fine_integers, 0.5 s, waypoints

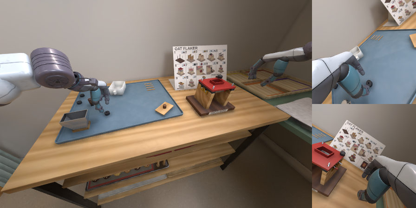R 704 -590 167, 11 5 -99, 99 11 11, 45, tips 22 25 153, 29 90 155, 6 91 154. L 691 206 75, 0 0 -100, -99 15 0, 24, tips 21 -27 153, 22 -89 155, 8 -55 93. Camera 263 -9 403, 78 -8 -62, -11 -99 0
70408,-58979,16704,20561,23052,1654,4549,2174,2476,15277,2946,9045,15465,604,9086,15423,69146,20567,7546,-20528,23772,18,2424,2103,-2698,15330,2199,-8865,15522,846,-5459,9260

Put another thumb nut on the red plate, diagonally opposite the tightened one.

70387,-58985,16626,20567,23056,1647,4543,2189,2405,15285,2943,9043,15467,603,9083,15428,69981,20812,2656,-20519,23772,9,2465,2081,-2740,15332,2166,-8898,15521,811,-5394,9186
